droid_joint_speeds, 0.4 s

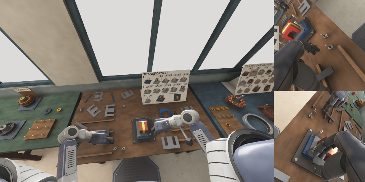R joints -66 -35 62 119 66 -84 -75, 278 -167 919, 8 1 -100, 2 100 1, 13, tips 15 32 124, 25 59 125, 6 60 125, -10 43 56, -22 42 51. L joints -20 -17 37 108 48 -101 -107, 269 193 858, 12 -1 -99, 9 100 0, 96, tips 15 12 123, 23 -106 124, 6 -106 125, -10 -40 66, -21 -39 60. Torso joints 679. Base. Camera 109 -9 1540, 65 -7 -76, -10 -99 0

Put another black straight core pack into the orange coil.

[-0.29, 0.33, -0.19, 0.04, -0.45, 0.07, 0.44, 1.00, 0.000, 0.000, 0.000, 0.000, 0.000, 0.000, 0.000, 0.000, 0.000, 0.000, 0.000, 0.000, 0.000, 0.000, 0.000, 0.00, 0.00, 0.00, 0.01, 0.00, -0.01, 0.00, 0.00, 0.000, 0.000, 0.000, 0.000, 0.000, 0.000, 0.000, 0.000, 0.000, 0.000, 0.000, 0.000, 0.000, 0.000, 0.000, -0.002, 0.000, 0.000, 0.000]
